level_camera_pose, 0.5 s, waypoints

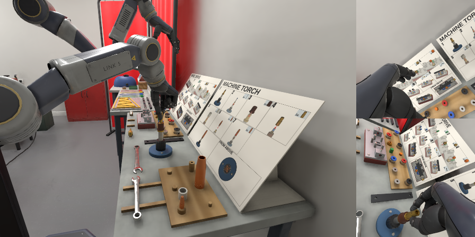R -55 179 571, 0 100 0, 42 0 91, 0, tips 10 36 124, 19 58 125, 7 44 71, -10 41 63, -21 40 56. L -64 -53 819, 0 100 0, -97 0 -23, 96, tips 15 12 123, 21 -106 124, 4 -106 125, -13 -107 122, -28 -104 102. Base. Camera 328, 1 32 95, 100 -4 0
R486545393500600500542500591000t500500500i500500500m500500500r500500500l500500500 L484487455500600500403500477096t500500500i500500500m500500500r500500500l500500500 B500500500

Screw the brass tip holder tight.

R486545393500600500542500591008t505494500i496506500
